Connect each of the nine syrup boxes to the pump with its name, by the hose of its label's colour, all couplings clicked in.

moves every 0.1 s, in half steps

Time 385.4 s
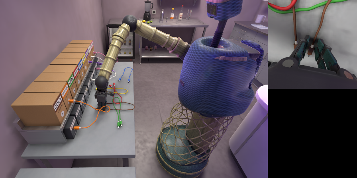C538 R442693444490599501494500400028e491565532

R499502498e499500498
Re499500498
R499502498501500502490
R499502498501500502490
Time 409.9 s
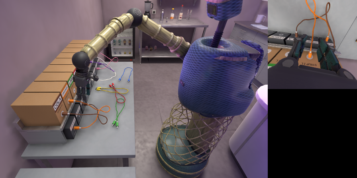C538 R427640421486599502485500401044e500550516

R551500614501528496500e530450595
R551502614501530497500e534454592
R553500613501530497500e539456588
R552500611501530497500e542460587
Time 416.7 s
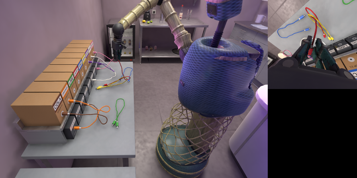C538 R464627529489599510429499429014e552530600

R494372489502456499500e533494519
R488372476502456499500e518492505
R484374469499456496500e504492492
R480376464494458487500e486494481
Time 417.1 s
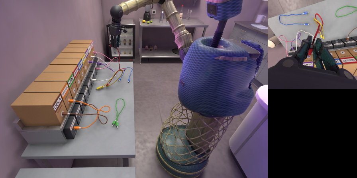C538 R462599524488599506456500410014e557528602

R479378460491458480500e465496469
R476380457495458483500e461488458
R475382455497460490500e469480449
R480386456499464498500e477478447
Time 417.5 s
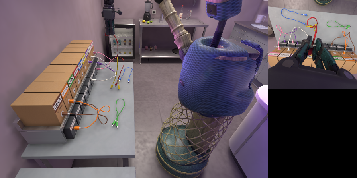C538 R457573515498600500485500401014e551525594

R483394459501468502500e480480452
R483414468501476504500e485482459
R486436477501482504500
R491466486
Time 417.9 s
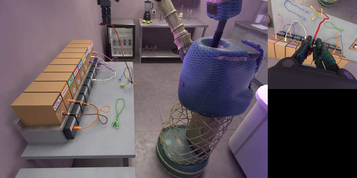C538 R453556509496600500502500400014e548521585

R498488494501496502500
hold
hold
R499500498
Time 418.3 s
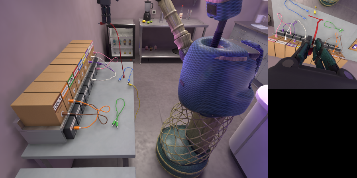C538 R453555509495600500503500400014e548521584

hold
hold
hold
hold
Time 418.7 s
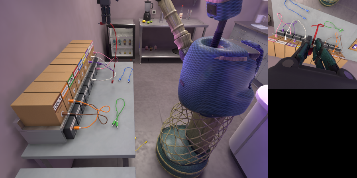C538 R453555509495600500503500400014e548521584

hold
hold
hold
hold
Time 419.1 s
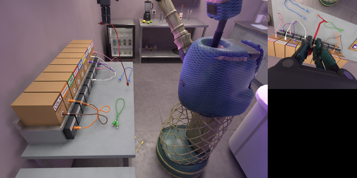C538 R453555509495600500503500400014e548521584

hold
hold
hold
hold
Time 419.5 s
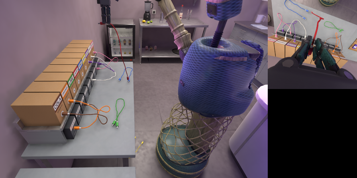C538 R453555509495600500503500400014e548521584

hold
hold
hold
hold
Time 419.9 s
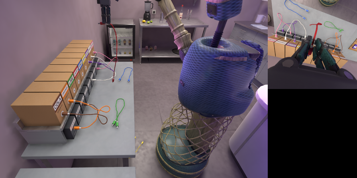C538 R453555509495600500503500400014e548521584

hold
hold
R489498466
R477498428
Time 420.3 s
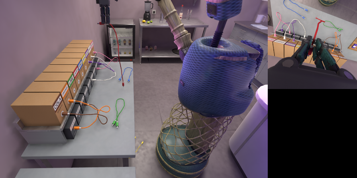C538 R452555505495600500503500400014e547520582

R465500398500502500500e459488423
R462502386499502503500e452492415
R462506386e453494406
R464510386499500503500e455498405
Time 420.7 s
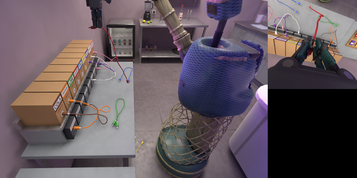C538 R444556483495600500502500400014e536518562

R464530388499500504500e458506413
R469554395e460512427
R480582424e468516458
R491604452499500503500e475518487
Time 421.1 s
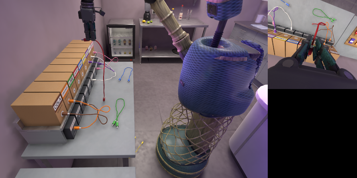C538 R437570460493600501502501400014e527520546

R502614461497500505500e480518498
R511612455e481516492
R517606440e479514475
R519600429501500502500e477514461
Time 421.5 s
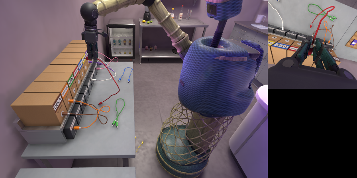C538 R440595448491600500502500400014e522524542

R520596424499500504500e477514455
R519594427e478516450
R513600435499500503500e473522450
R506606446e470528453
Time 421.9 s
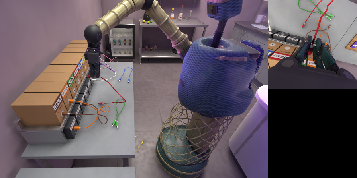C538 R443617433489599500502500400014e517528530

R492614469499500503500e466536465
R479618492e464542478
R474618504499498503500e462544485
R475620506e462546485
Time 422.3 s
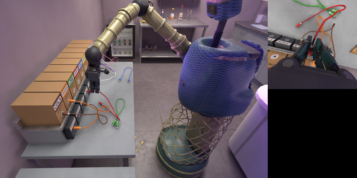C538 R439643431488599500503500400014e509537524

R477622505499500504500e462548481
R480622502e465552475
R482618495e465556469
R479610486499500503500e465558463
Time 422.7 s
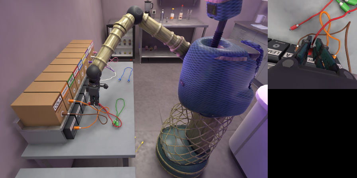C538 R434669430487599499503500400014e500549518

R476586472e471554455
R474558458e478548450
R480532456501500502500e486536456
R484514463e492526467
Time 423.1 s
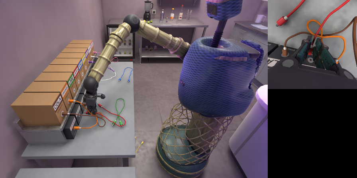C538 R429681421486599500503500400014e495559508

R491504478e496514482
R498500492e500502494
Re500500500
hold
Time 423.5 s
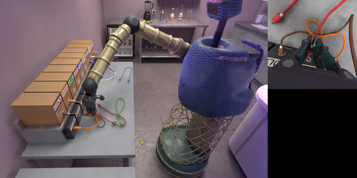C538 R429681420486599499503500400014e495561505

R497500499
R486502494501500502500
R475502489
R479502492
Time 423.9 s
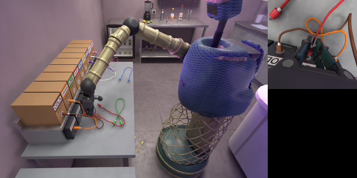C538 R425682418485599500503500400014e494563504

R489500497
R494498500
R494498500
R492500501
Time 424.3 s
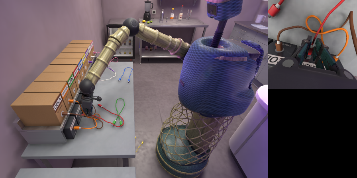C538 R424682418484599500503500400014e494564503

R489498499
R489498499
R490498501
hold
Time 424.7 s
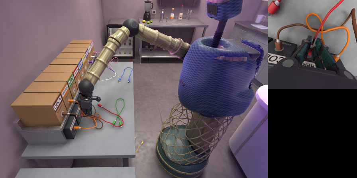C538 R422682418484599500503500400014e493565503

hold
hold
R487496500
R481496500
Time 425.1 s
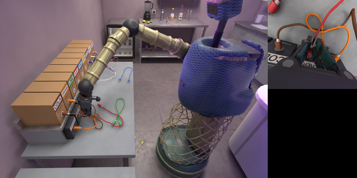C538 R422682418484599500503500400014e493565502

R477498499
R477498499e491518505
R473496500e490520507
R471498501e492516507
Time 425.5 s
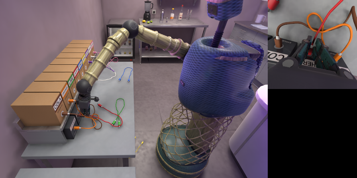C538 R420682418484599501503501400014e492567502

Re494512506
hold
R490496501
R498496501
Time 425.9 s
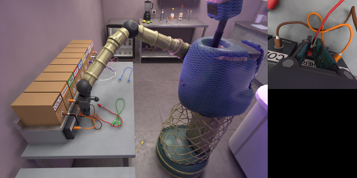C538 R420682418483599500503501400014e492567502

R501496502
hold
R500496500
R499496498499502496500
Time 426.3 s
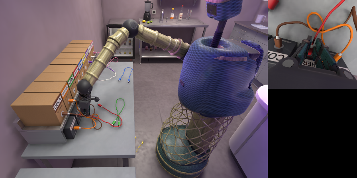C538 R420682418483598500503501400014e493566502

hold
hold
R500496500498500494513
hold
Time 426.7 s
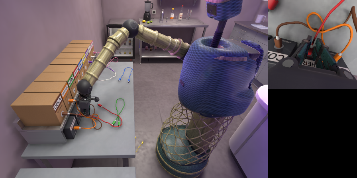C538 R420682418483599500503501400021e493566502

hold
R496496501
hold
R497496503
R497496503
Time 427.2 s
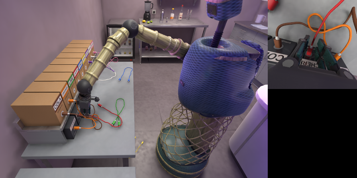C538 R420682418484599500503500400028e493566502

hold
hold
R513468508
R531438519e518450536
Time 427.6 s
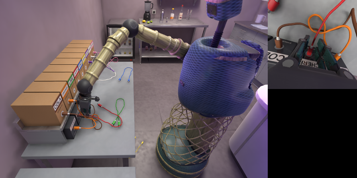C538 R420682418484599500503501400028e494564503

R548418539e527430559
R557418553499502498516e534424567
R541410542499510498500e537430551
R522400522501522496500e536440526
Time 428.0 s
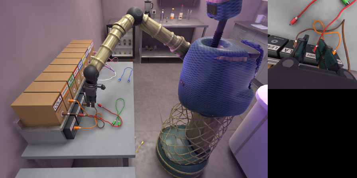C538 R431662427484599499499499400041e501548515

R515404514500538494500e536448507
R515416520500550494500e537450503
R522434537500554494500e538450509
R530450549499554496500e540450519
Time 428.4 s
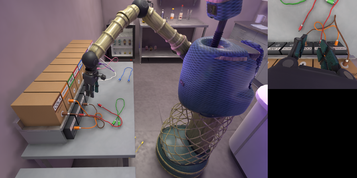C538 R435644433488599504466500406044e509536517

R537468556499554496500
R539478557498554494500
R539488557498554494500
R538494559499554496500e535464525
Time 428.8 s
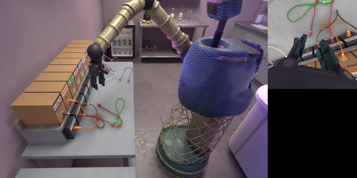C538 R443638445493600506431499428044e518526522

R538496559497554497500
R538498559497554497500
R538500559497554497500
R539500557497552497500e539470523
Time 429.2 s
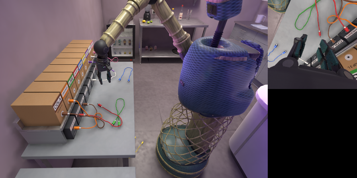C538 R451638458497600506408499462044e527518527

R539498557497552497500e539472525
R538500559497552499500e542470520
R538500561497554499500e547468521
R541498563496554499500
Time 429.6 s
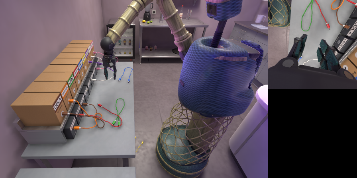C538 R459638470499600504400499497044e537511532

R543498562496552499500
R543500564497552499500
R540500561498546501500e547474515
R533500552498536501500
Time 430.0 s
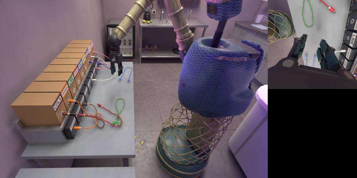C538 R469638485500600500408500540044e548505536

R518500530500520500500
R505500509
R499500498
R499500498500500500500
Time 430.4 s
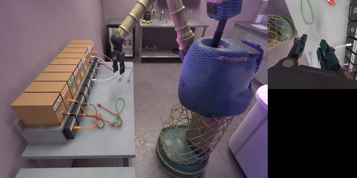C538 R471638489500600500412500548044e552503536

hold
B499500499
B492500500
R501498497 B480500501
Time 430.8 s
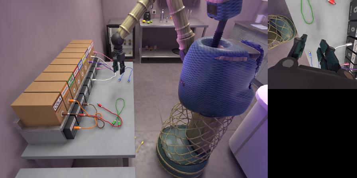C538 R472639490500600500413500549044e553503537

R506494500500500500500 B467500502
B455500502
B446500503
B442500503
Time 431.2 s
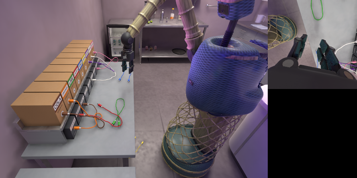C538 R491638493500600500413500548044e571503540

R502500499 B442500502
B445500501
B452500501
B463500501
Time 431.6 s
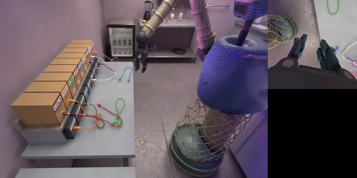C538 R513638495500600500412500548044e594503543

B476500501
hold
hold
hold
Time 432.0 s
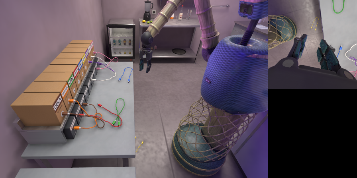C538 R520638496500600500412500548044e600503544

hold
hold
hold
hold
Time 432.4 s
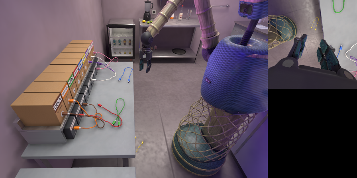C538 R521638496500600500412500548044e600503544

hold
hold
R531512519
R561528539
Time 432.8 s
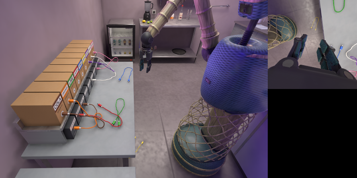C538 R523639498500600500412500548044e602502545

R574554548e519494521
R568578548e495504512
R547606535e462518485
R526620521
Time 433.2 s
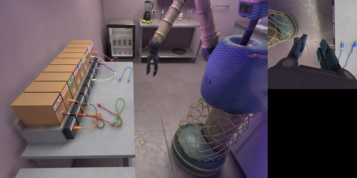C538 R536653507499600500412500548044e600503546

R514626512e416542428
R507628508
R504628505
R501628504
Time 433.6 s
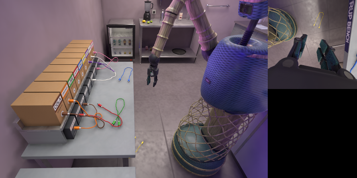C538 R539684510500600500412500548044e580515531

R499624504
R499616504
R499598504
R499576503
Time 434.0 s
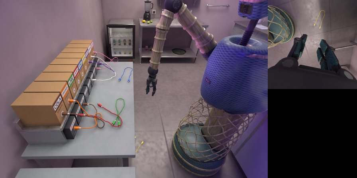C538 R539708511500600500412500548044e561534520

R500542500
hold
R500498500
hold
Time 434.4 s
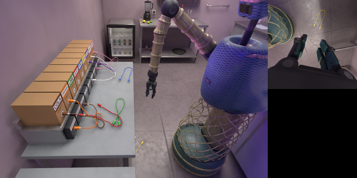C538 R539715511500600500412500548044e557539518

hold
R499504498
R501512497e499512498
R500520500e502522499
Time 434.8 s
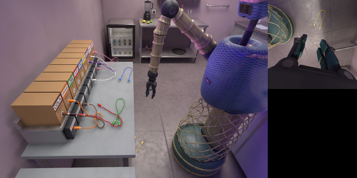C538 R539717511500600500412500548044e557540518

R500528500e503528501
R500534500e501534502
R500542500e497542499
R500548500e494548495
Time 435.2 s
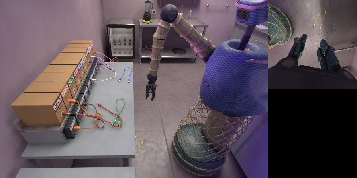C538 R539725511500600500412500548044e557548518

R500546500e495546497
R500540500e499542498
R500540500e500540500
R502542499e500542500
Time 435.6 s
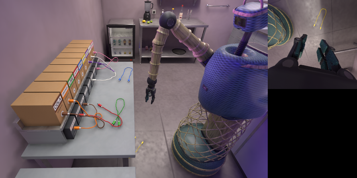C538 R539733511500600500412500548044e556558517

R502542499e500542500
R500540500e500542500
R500538500e500540500
R500536500e502538499
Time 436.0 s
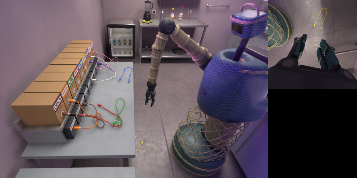C538 R539744511500600500412500548044e556567517

R499540498e500540500
R499540498e500540500
R500538500e501538502
R500540500e500540500
